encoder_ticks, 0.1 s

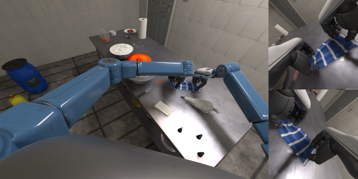R joints 41 40 -33 87 47 -67 -1, 859 -345 22, 5 -8 -100, 92 39 2, 35, tips 21 38 176, 30 94 178, 6 95 178, -17 96 172, -39 99 155. L joints 74 3 -89 74 37 -76 79, 826 -175 22, 2 1 -100, -100 -2 -2, 52, tips 21 -33 176, 29 -109 178, 6 -105 178, -18 -103 173, -39 -105 155. Torso joints 380. Camera 134 16 651, 65 16 -75, 23 -97 0
2517,2498,1674,3042,2581,1282,2041,35,21,38,176,30,94,178,6,95,178,-17,96,172,-39,99,155,2893,2079,1031,2886,2468,1184,2944,52,21,-33,176,29,-109,178,6,-105,178,-18,-103,173,-39,-105,155,380

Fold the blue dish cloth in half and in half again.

2513,2497,1673,3040,2580,1286,2040,38,22,36,177,31,95,178,6,95,178,-17,95,172,-39,99,155,2893,2079,1029,2889,2462,1184,2947,54,21,-31,176,29,-108,178,6,-105,178,-18,-103,173,-39,-105,155,379
